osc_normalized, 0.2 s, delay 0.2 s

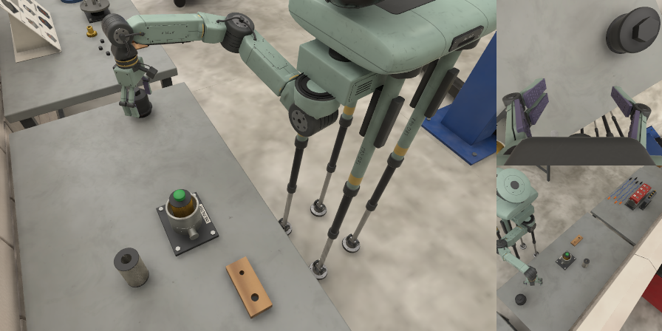R 626 -382 993, 0 1 -100, -74 -67 0, 106. Base. Camera 801 516 1688, -36 -53 -77, -83 55 0

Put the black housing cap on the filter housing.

[-0.040, -0.289, -0.039, 0.000, 0.002, -0.160, -0.76, 0.000, 0.000, 0.000]
